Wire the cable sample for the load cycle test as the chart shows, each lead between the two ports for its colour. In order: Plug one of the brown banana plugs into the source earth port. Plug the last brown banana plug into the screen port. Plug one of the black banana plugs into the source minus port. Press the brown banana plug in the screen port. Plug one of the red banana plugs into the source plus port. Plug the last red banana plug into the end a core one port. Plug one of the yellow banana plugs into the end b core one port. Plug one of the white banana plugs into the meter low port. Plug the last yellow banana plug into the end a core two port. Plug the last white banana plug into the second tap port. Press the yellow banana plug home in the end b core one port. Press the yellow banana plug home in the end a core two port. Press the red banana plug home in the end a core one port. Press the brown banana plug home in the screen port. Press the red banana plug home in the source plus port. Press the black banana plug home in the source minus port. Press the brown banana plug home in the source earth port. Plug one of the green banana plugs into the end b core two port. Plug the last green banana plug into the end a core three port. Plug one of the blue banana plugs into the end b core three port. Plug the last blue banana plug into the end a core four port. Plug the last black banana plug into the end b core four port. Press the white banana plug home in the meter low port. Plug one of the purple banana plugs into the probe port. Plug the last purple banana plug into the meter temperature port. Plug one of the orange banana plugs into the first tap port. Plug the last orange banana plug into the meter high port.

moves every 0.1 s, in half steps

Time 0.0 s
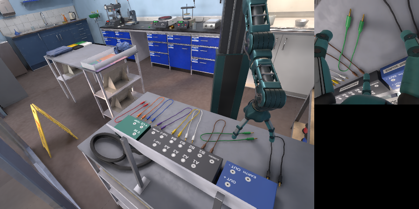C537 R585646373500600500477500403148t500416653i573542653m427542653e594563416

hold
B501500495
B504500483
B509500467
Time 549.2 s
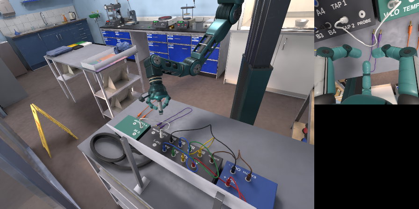C537 R484631408500600501487499599024t500480636i518510636m482510637e533599458

R520500471500494500500 B500500482
R520500471500494500500 B500500483
R520500471498492500500 B500500484
R520500471498492500500 B500500485
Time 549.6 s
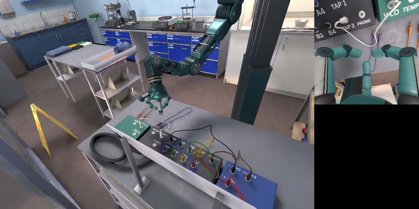C537 R484631408500600500487500599024t500480636i518510636m482510637e533598459

R520500473500494500500 B500500486
R518500473500494500500 B501500487
R516500475500494500500 B500500487
R514500479500496500500 B500500488
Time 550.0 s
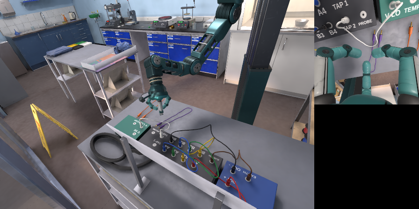C537 R484631407500600500486500599024t500480636i518510636m482510637e533597459

R516500481500496500500 B500500490
R516498481500496500500 B500500492
R513498483500496500500 B500500493
R511500485500496500500 B500500494
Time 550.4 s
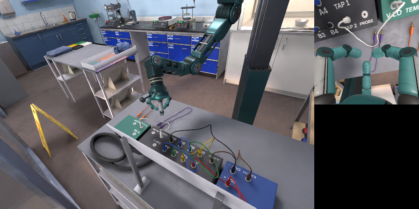C537 R485631406500600500486500599024t500480636i518510636m482510637e533597458

R507500489 B500500496
R505500490500498500500 B500500497
R507500492500498500500
R506500494
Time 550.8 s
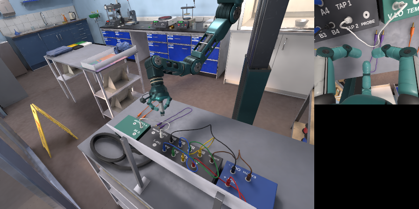C537 R485631405500600500485499599024t500480636i518510636m482510637e533597458

R504500494500498500500
hold
hold
R500500502
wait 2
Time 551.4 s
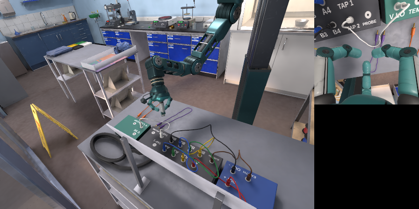C537 R486631404500600500484500599024t500480636i518510636m482510637e534597457

hold
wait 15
B497500500
B485500500
B469500500
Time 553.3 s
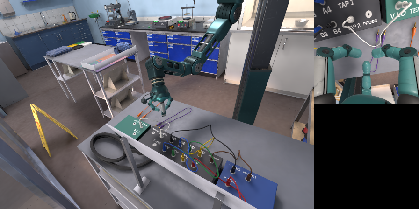C537 R486631404500600500484500599024t500480636i518510636m482510637e536597457

B456500500
B451500500
B454500500
B466500500
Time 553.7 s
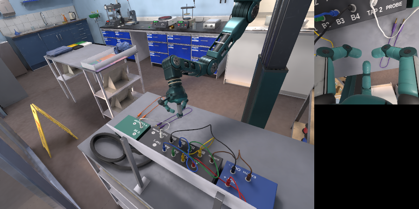C537 R505631398499600501484499599024t500480636i518510636m482510637e554597450

B482500500
hold
hold
hold
